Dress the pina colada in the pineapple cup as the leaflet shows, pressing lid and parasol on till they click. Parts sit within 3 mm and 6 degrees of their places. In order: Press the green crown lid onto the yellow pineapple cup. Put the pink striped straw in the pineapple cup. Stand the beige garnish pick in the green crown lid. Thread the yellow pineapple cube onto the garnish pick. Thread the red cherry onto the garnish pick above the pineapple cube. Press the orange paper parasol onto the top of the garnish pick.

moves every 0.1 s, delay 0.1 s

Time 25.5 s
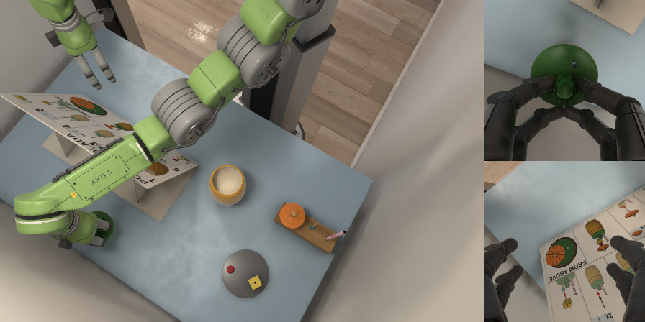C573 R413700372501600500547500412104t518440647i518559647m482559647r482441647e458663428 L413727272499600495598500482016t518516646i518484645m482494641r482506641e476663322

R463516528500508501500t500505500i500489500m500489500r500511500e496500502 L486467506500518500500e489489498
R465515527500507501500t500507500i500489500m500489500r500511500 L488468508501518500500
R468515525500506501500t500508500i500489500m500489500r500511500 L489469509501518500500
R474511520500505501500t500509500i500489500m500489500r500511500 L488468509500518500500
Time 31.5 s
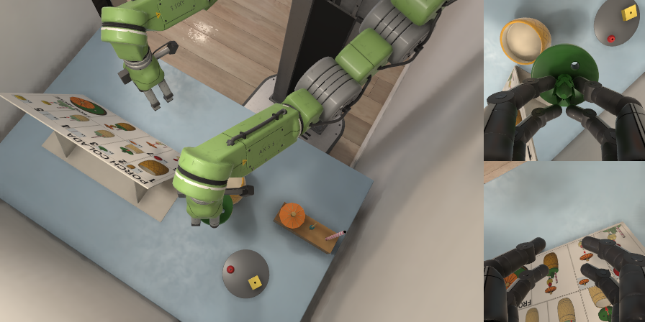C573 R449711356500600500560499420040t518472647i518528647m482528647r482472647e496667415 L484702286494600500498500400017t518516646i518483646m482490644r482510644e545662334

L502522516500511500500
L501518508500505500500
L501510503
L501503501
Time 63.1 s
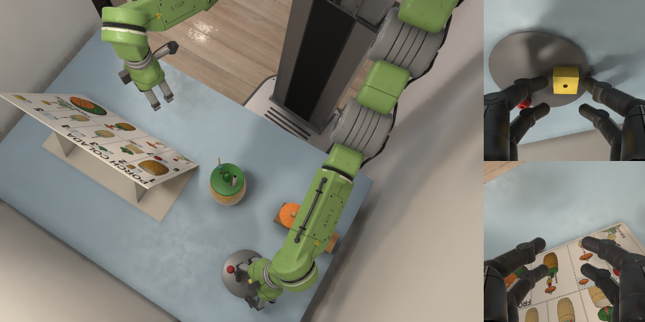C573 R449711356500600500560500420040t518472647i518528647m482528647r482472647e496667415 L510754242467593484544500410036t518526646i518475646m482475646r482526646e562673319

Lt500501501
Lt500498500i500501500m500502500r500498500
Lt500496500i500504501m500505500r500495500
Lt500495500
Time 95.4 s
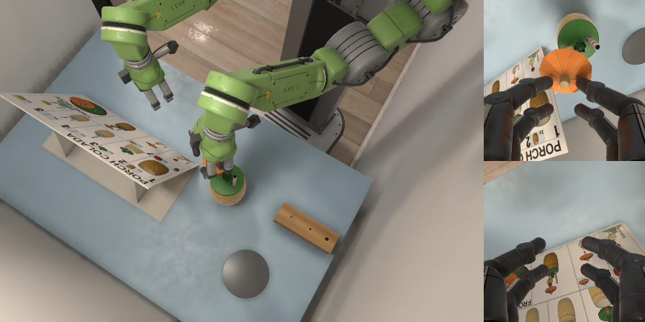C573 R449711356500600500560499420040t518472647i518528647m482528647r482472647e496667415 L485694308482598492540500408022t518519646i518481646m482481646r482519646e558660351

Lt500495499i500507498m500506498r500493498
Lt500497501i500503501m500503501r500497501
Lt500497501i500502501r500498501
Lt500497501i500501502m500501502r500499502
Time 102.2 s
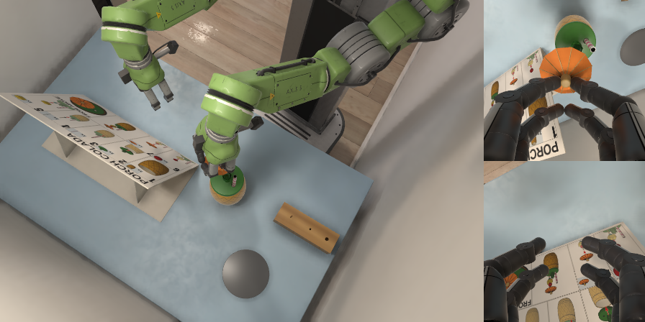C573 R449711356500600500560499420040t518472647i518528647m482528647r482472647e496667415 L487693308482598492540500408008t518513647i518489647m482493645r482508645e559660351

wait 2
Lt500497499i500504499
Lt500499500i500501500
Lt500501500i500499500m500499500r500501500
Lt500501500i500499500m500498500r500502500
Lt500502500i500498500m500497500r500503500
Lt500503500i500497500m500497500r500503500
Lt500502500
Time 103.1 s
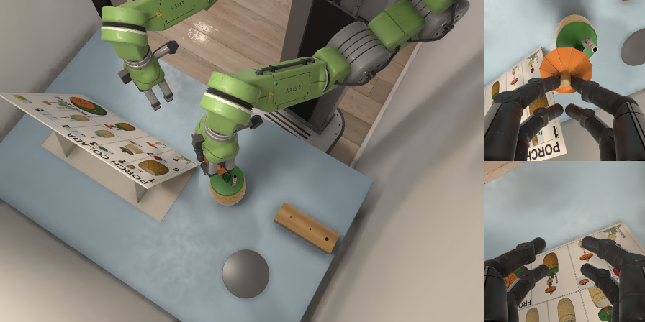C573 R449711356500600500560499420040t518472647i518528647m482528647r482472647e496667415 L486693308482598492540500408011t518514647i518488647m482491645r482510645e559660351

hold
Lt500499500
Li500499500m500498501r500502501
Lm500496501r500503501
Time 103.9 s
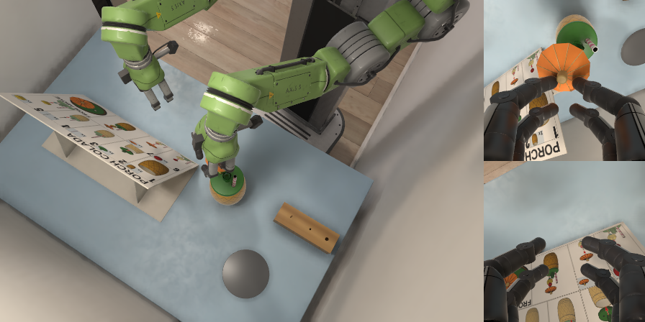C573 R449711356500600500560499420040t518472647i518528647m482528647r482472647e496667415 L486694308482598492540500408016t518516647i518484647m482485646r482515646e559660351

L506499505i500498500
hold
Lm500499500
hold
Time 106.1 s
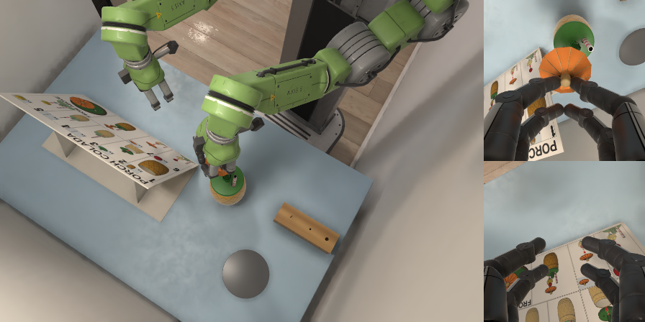C573 R449711356500600500560499420040t518472647i518528647m482528647r482472647e496667415 L487693306482598492540500408008t518513647i518489647m482492645r482507645e559659351

L501499500
hold
hold
L500500500
hold
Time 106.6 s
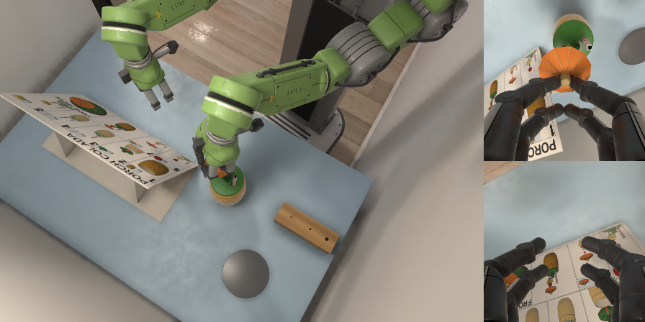C573 R449711356500600500560499420040t518472647i518528647m482528647r482472647e496667415 L487693306482598492540500408008t518513647i518489647m482492645r482507645e558659350

L500501500
L501501500t500496499i500504499
Lt500499500i500501500
Lt500501500i500499500m500499500r500501500
Lt500502500i500499500m500498500r500502500
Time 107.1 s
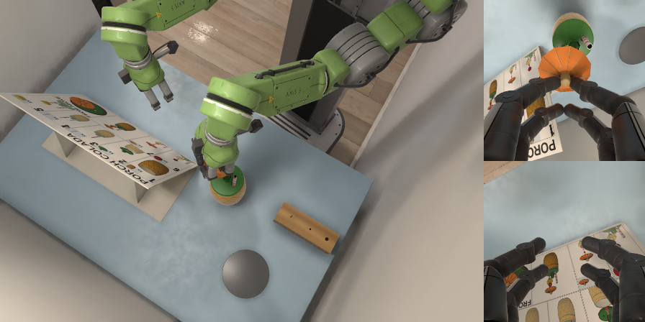C573 R449711356500600500560499420040t518472647i518528647m482528647r482472647e496667415 L486693306482598492540500408008t518513647i518488647m482492645r482507645e558660350

Lt500502500i500498500m500497500r500503500
Lt500503500i500497500m500497500r500503500
Lt500505500i500492500m500493501r500507501
Li500492500m500493501r500508501
Li500495500m500493501r500507501
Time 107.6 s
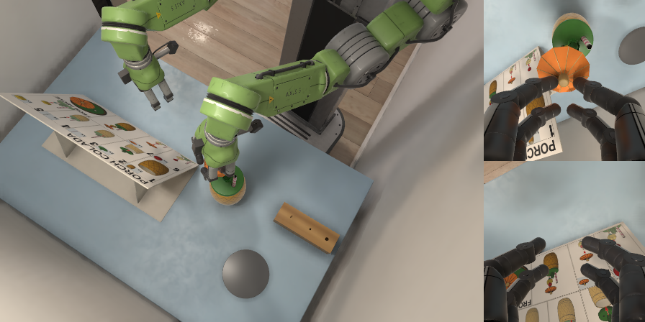C573 R449711356500600500560499420040t518472647i518528647m482528647r482472647e496667415 L487693306482598492540500408018t518518647i518483647m482487646r482513645e558660350

Li500499500
Lr500502501
hold
Lr500501500
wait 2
L501500500
L502500499
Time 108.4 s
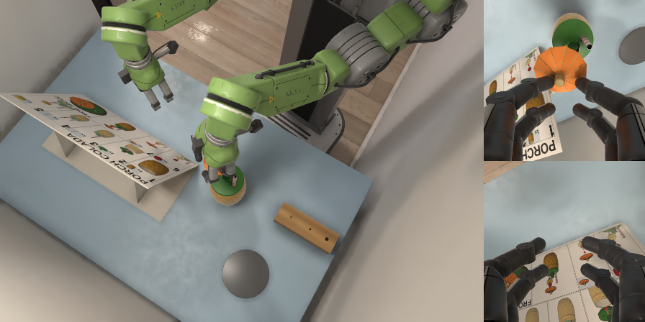C573 R449711356500600500560499420040t518472647i518528647m482528647r482472647e496667415 L487693306482598492540500408023t518519647i518481647m482482646r482519646e558660350

L502499498
L502499498
L502500499
L503500499
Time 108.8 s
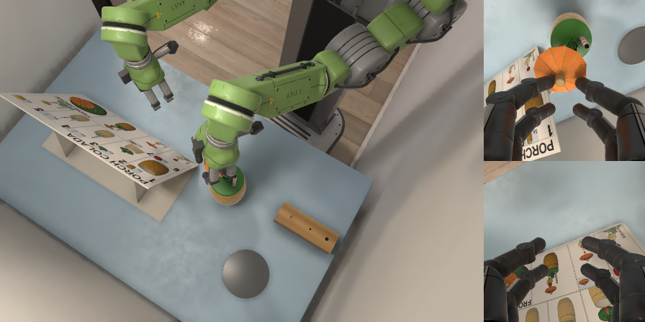C573 R449711356500600500560499420040t518472647i518528647m482528647r482472647e496667415 L487693305482598492540500408023t518519647i518481647m482482646r482519646e558660350

hold
hold
hold
L500494502t500504499i500496499m500495500r500504500
L499488503t500502499i500497499m500497500r500503500
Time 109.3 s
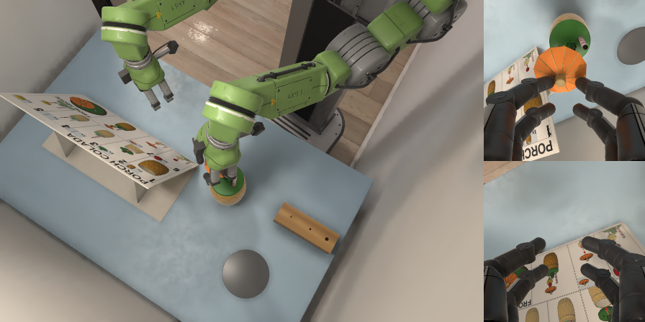C573 R449711356500600500560499420040t518472647i518528647m482528647r482472647e496667415 L487693304482598492540500408023t518519647i518481647m482482646r482519646e558660350

L498480504t500507500i500492500m500492500r500508500
L495474506t500511500i500489500m500489500r500512500
L487470511t500515500i500484500m500484500r500516500e486482497
L479469517t500516500i500483500m500483500r500517500e480481498
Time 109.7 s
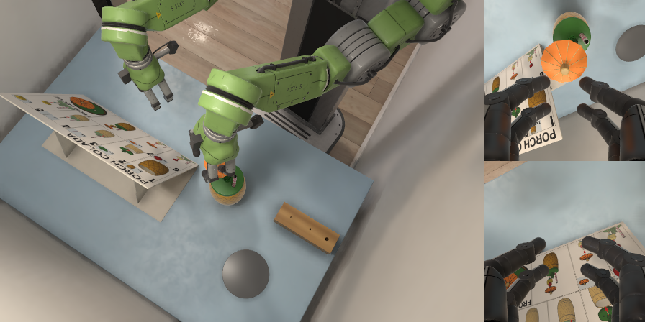C573 R449711356500600500560500420040t518472647i518528647m482528647r482472647e496667415 L486686306482598492540500408037t518527647i518474646m482474646r482526646e557655350

L475470519
L476472518
L481476515
L487483511
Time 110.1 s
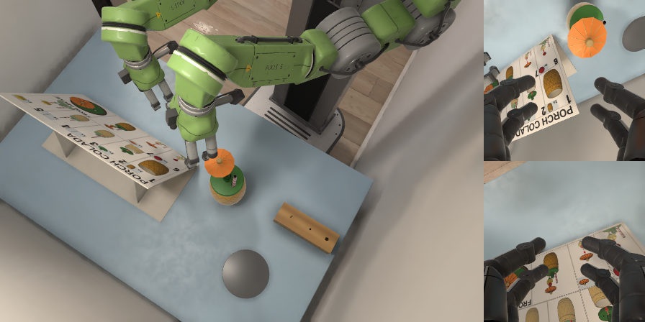C573 R449711356500600500560500420040t518472647i518528647m482528647r482472647e496667415 L476674313482598492540500408068t518542647i518458646m482458647r482542646e549647349

L494490506
hold
hold
hold
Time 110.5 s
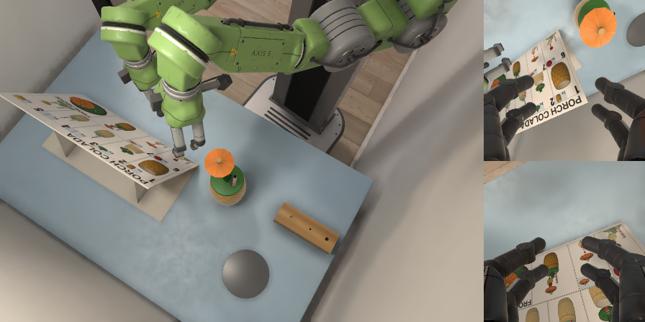C573 R449711356500600500560499420040t518472647i518528647m482528647r482472647e496667415 L472669316482598492540500408069t518543647i518457646m482457646r482543646e546643350

hold
hold
hold
hold
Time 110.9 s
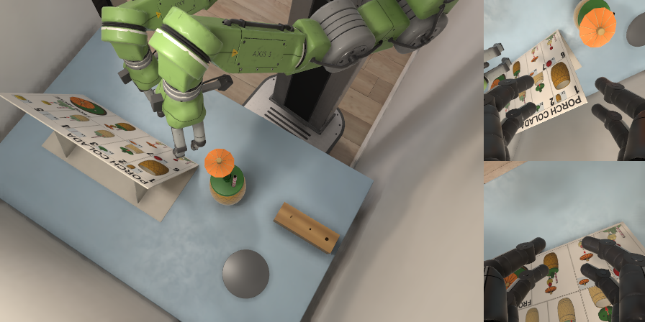C573 R449711356500600500560499420040t518472647i518528647m482528647r482472647e496667415 L472669315482598492540500408069t518543647i518457646m482457646r482543646e546643350

hold
hold
hold
hold
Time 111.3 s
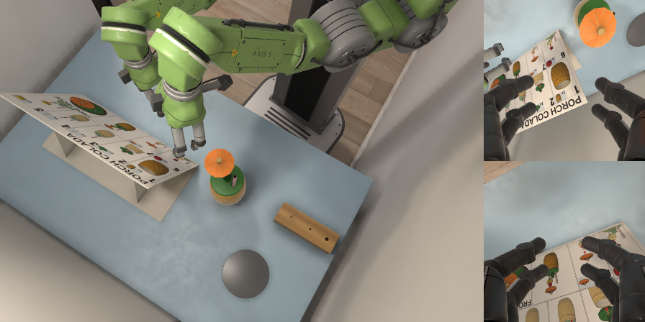C573 R449711356500600500560499420040t518472647i518528647m482528647r482472647e496667415 L472669316482598492540500408069t518543647i518457646m482457646r482543646e546643350

done
